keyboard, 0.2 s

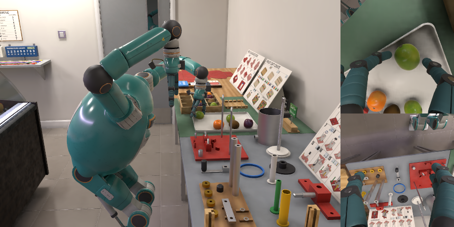R 2 321 1100, 0 100 0, 5 0 100, 126, tips 0 -75 146, 12 74 147, -12 74 147. L 148 591 1660, -7 99 -8, 56 10 82, 102, tips 0 59 145, 12 -18 146, -12 -103 128. Base. Camera 629, -1 33 94, 100 2 0

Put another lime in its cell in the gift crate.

L> x12 thumb 0 -7 0 index 0 12 -4
